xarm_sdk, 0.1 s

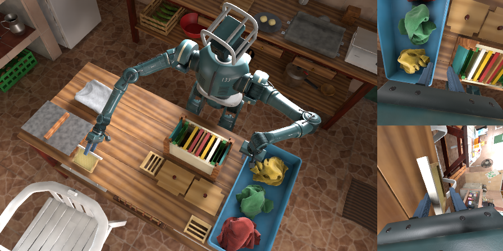R 705 -471 60, 84 -1 -54, 54 0 84, 45. L 402 335 303, 0 0 -100, -1 -100 0, 36. Base. Camera 1020 252 1548, -45 -18 -88, -47 88 6
right.set_servo_cartesian([705.4, -471.1, 60.4, 122.9, 0.0, 89.6])
right.set_gripper_position(351)
left.set_servo_cartesian([401.8, 334.6, 302.8, -179.9, 0.3, -0.7])
left.set_gripper_position(276)
base.move(0.0, 0.0, 0.0)

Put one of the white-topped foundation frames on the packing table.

right.set_servo_cartesian([705.3, -471.3, 60.5, 122.9, 0.1, 89.7])
right.set_gripper_position(386)
left.set_servo_cartesian([401.6, 334.5, 303.0, -179.9, 0.3, -0.7])
base.move(-0.1, -0.2, 0.0)
